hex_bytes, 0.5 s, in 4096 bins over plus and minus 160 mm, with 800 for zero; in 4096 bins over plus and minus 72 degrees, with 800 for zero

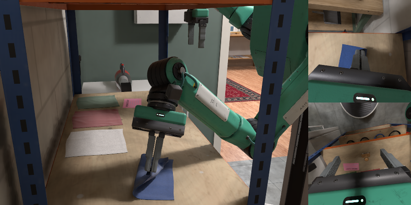R 157 105 1057, 0 100 0, 18 0 -98, 110. L -6 305 511, -17 83 -53, -98 -17 5, 2. Camera 367, 0 31 95, 100 0 0

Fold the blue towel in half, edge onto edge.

8038008068008008000007BD635943756804797F91
